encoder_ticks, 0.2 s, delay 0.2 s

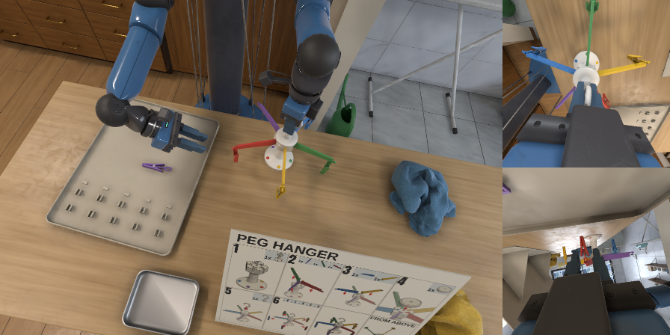R joints 25 1 80 57 -94 79, 451 -186 904, 23 82 -53, -96 29 3, 25. L joints -23 17 94 0 -111 69, 496 41 987, 0 0 -100, 72 -69 0, 11. Torso joints 806. Camera 852 -205 1556, -41 19 -89, 24 97 9
2336,2065,2955,2693,984,2952,25,1790,2241,3112,2050,790,2831,11,806

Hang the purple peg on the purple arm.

2240,2082,3091,2284,965,3128,25,1791,2241,3113,2051,789,3072,0,806
